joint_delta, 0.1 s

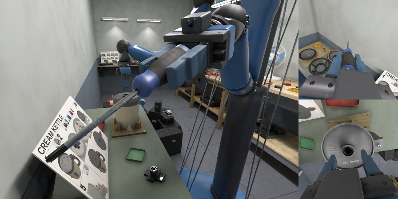R joints -10 16 96 0 -113 1, 518 -139 254, 0 0 -100, 15 -99 0, 65. L joints 42 -4 135 1 -59 -1, 443 543 470, 71 63 -31, 66 -75 0, 33. Torso joints 842. Base. Camera 480 739 507, -10 -93 -35, -99 11 1

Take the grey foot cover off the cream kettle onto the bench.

R503494488505520499497 L500501500500500500467 B500500500
